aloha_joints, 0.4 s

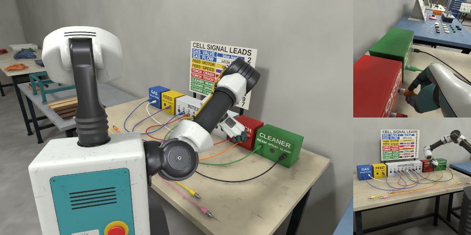R joints -31 134 80 -82 83 -6, 414 -572 60, 19 -46 -87, -93 -38 0, 0, tips 14 37 124, 16 59 126, 7 45 62, -10 43 56, -22 42 51. Torso joints 217. Base. Camera -412 -78 587, 89 -20 -42, -22 -98 1
[-0.548, 2.334, 1.401, -1.431, 1.452, -0.097, 0.00, 0.014, 0.037, 0.124, 0.016, 0.059, 0.126, 0.007, 0.045, 0.062, -0.010, 0.043, 0.056, -0.022, 0.042, 0.051, 0.217, 0.000, 0.000, 0.000]

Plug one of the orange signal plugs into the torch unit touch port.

[-0.540, 2.324, 1.403, -1.459, 1.441, -0.113, 0.00, 0.022, 0.069, 0.108, 0.023, 0.025, 0.108, 0.007, 0.045, 0.063, -0.010, 0.043, 0.056, -0.022, 0.041, 0.052, 0.217, 0.000, 0.000, 0.000]
